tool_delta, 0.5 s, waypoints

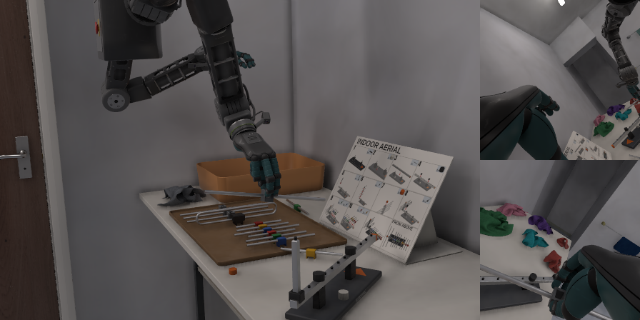R 50 331 1291, 12 99 -12, 35 -15 -92, 17, tips 14 31 124, 24 62 126, 6 63 125, -10 43 56. L -8 120 1974, 42 71 -57, -42 70 57, 96, tips 15 12 123, 21 -106 124, 4 -106 125, -13 -107 122. Base. Camera 579, -1 20 98, 100 4 0

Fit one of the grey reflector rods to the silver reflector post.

R473655517497508585485t503519494i498490497m500492496r500499501 L500500500 B500500500
